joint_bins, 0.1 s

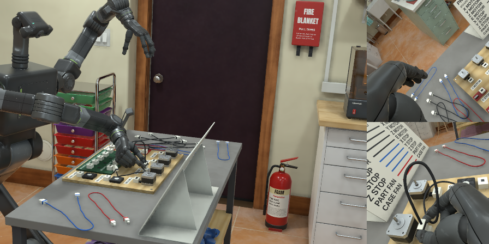R joints 97 0 -112 81 -143 98 7, 622 9 904, 82 18 -55, 21 -98 0, 4, tips 15 33 125, 16 60 126, 6 45 63, -10 43 56, -22 42 51. L joints 4 137 39 99 124 -76 35, 404 268 1262, 0 0 -100, -100 0 0, 96, tips 15 12 123, 21 -106 124, 4 -106 125, -13 -107 122, -28 -104 102. Torso joints 231. Base. Camera 1518 -1408 1498, -45 86 -25, 88 48 5

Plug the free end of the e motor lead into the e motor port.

128 128 128 128 128 128 128 0 128 128 128 128 128 128 128 128 128 128 128 128 128 128 128 128 128 128 128 128 128 128 255 128 128 128 128 128 128 128 128 128 128 128 128 128 128 128 128 128 128 128
